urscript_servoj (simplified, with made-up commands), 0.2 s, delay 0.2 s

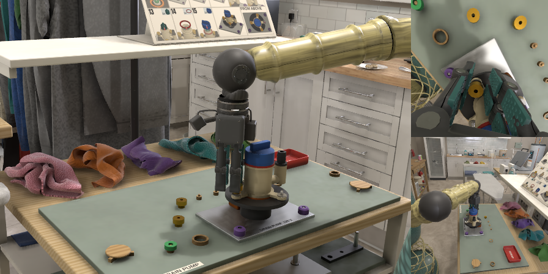R joints 137 43 56 114 -59 -79 26, 637 -164 109, 0 0 -100, 54 -84 0, 27. Torso joints 406. Camera -42 660 533, 64 -71 -30, -73 -68 3
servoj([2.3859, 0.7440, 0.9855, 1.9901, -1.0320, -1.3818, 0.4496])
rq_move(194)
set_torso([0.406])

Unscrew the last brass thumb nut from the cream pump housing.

servoj([2.3051, 0.7747, 1.1051, 2.0131, -1.0781, -1.4450, -0.2472])
rq_move(220)
set_torso([0.405])
